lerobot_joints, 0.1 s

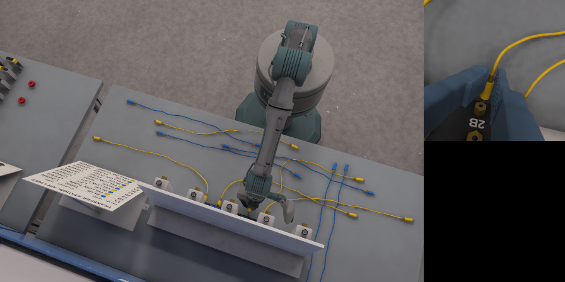R joints -19 45 81 0 50 2, 657 220 38, 7 2 -100, -30 95 0, 10. Torso joints 85. Base. Camera 946 328 1437, -27 -26 -93, -60 80 -5
{"j1.pos": -19.4, "j2.pos": 44.5, "j3.pos": 80.8, "j4.pos": -0.2, "j5.pos": 50.0, "j6.pos": 2.0, "grip.pos": 11, "t1.pos": 84.9, "forward.pos": 0.0, "left.pos": 0.0, "turn_left.pos": 0.0}

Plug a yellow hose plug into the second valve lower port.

{"j1.pos": -19.3, "j2.pos": 45.3, "j3.pos": 79.6, "j4.pos": -0.1, "j5.pos": 50.4, "j6.pos": 1.7, "grip.pos": 6, "t1.pos": 84.9, "forward.pos": 0.0, "left.pos": 0.2, "turn_left.pos": 0.0}
